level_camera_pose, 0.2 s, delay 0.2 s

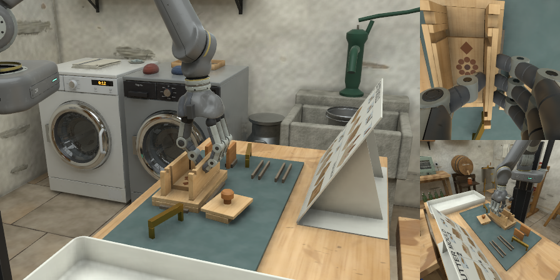R -15 399 1029, 8 100 -2, 93 -8 -35, 6, tips 0 -16 176, 30 13 178, 0 13 178, -30 14 178. Base. Camera 502, 0 32 95, 100 1 0
R496600507508600498593492465006t500500500i500500500m500500500r500500500 B500500500

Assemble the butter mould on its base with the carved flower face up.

R496601507508600496593491466000t500519492i500491496m500491496r500490496
